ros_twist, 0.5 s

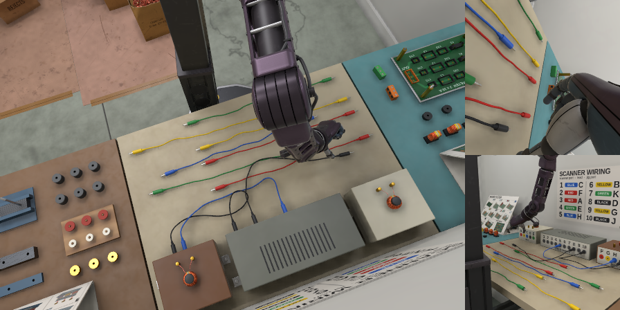R 257 -412 96, 57 -23 -79, 38 93 0, 47, tips 13 -2 104, 13 77 102, 5 37 62, -8 33 56, -18 33 50. Base. Camera -41 -739 965, 1 36 -93, 99 -14 -5

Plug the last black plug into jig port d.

twist: {linear: {x: 0.046, y: -0.009, z: -0.050}, angular: {x: 0.00, y: -0.02, z: 0.46}}
gripper: {position: 0.017}
thumb: {thumb_x: 0.002, thumb_y: 0.034, thumb_z: -0.018}
index: {index_x: 0.002, index_y: -0.026, index_z: -0.008}
middle: {middle_x: 0.000, middle_y: 0.000, middle_z: 0.000}
ring: {ring_x: 0.000, ring_y: 0.000, ring_z: 0.000}
little: {little_x: 0.000, little_y: 0.000, little_z: 0.000}
cmd_vel: {linear: {x: 0.000, y: 0.000}, angular: {z: 0.000}}
